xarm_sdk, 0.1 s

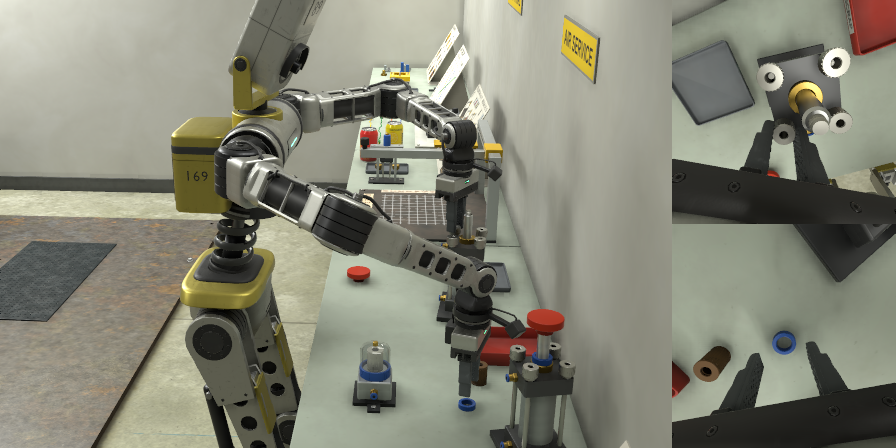R 476 -295 54, 0 0 -100, -28 -96 0, 50. L 454 147 198, 0 0 -100, -52 -86 0, 24. Base. Camera 388 -1694 865, -10 93 -34, 99 11 0
right.set_servo_cartesian([476.0, -294.5, 53.8, -179.8, -0.1, -16.3])
right.set_gripper_position(385)
left.set_servo_cartesian([453.6, 147.3, 197.9, 179.9, 0.1, -31.2])
left.set_gripper_position(182)
base.move(0.0, 0.0, 0.0)

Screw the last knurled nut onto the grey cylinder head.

right.set_servo_cartesian([475.9, -294.4, 53.8, -179.8, -0.1, -16.3])
left.set_servo_cartesian([453.7, 147.5, 198.0, 179.9, 0.1, -25.1])
left.set_gripper_position(0)
